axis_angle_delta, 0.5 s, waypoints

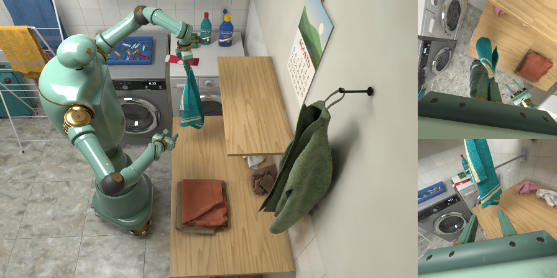R 409 -99 1137, 38 83 -42, 91 -42 0, 44. L 498 120 1400, 4 -1 -100, 22 -97 2, 3. Base. Camera 500 -1131 2450, 6 60 -80, 100 -6 3

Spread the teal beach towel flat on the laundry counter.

right position: 0.8 0.4 -2.3; rotation: -0.80 0.36 0.49 1.6
left position: -0.1 0.0 0.3; rotation: -0.03 -0.14 -0.99 16.5; gripper: 0.0
base: 0.0 0.0 0.0
